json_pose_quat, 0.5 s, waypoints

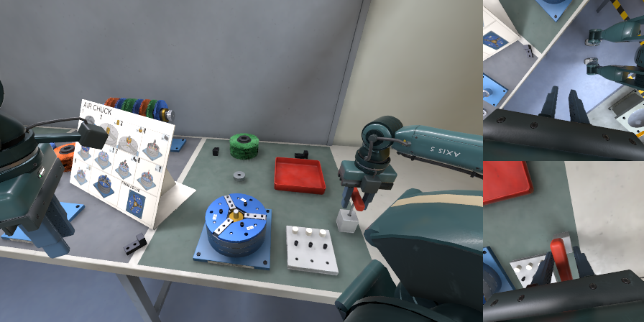R 252 -543 94, -1 -1 -100, -71 -71 1, 37. L 399 31 260, 0 0 -100, -96 27 0, 22. Base. Head -37 34. Camera 100 -53 517, 66 -50 -57, -60 -80 0
{"right": {"position": [0.252, -0.543, 0.094], "rotation": [0.005, 0.924, -0.382, -0.001], "gripper": 0.037}, "left": {"position": [0.399, 0.031, 0.260], "rotation": [0.001, -0.606, 0.796, -0.001], "gripper": 0.022}, "base": [0.000, 0.000, 0.000], "head": [-0.648, 0.602]}

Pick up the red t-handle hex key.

{"right": {"position": [0.253, -0.543, 0.069], "rotation": [0.005, 0.924, -0.382, 0.000]}, "left": {"position": [0.399, 0.031, 0.259]}}
